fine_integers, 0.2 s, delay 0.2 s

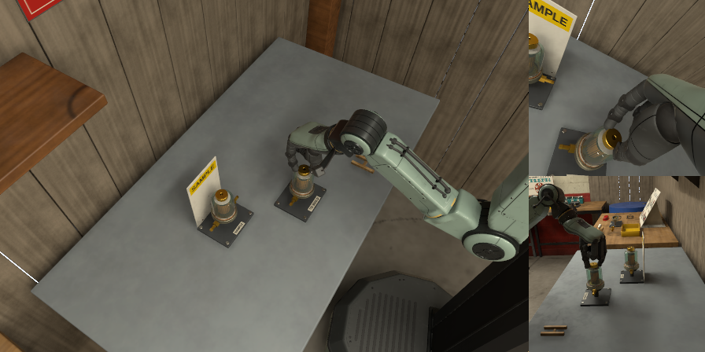R 484 -107 141, 0 0 -100, 80 -60 0, 3, tips 3 40 148, 34 71 150, 9 54 85, -13 51 74. Camera 414 503 974, 16 -55 -82, -96 -27 0
48390,-10682,14111,-28083,-14045,-17,308,320,4007,14843,3369,7085,15028,850,5366,8473,-1348,5097,7400

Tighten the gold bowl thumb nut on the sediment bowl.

48314,-10753,14079,-28097,-13995,19,0,2090,4276,14673,2248,6740,14818,849,5361,8435,-1345,5095,7366
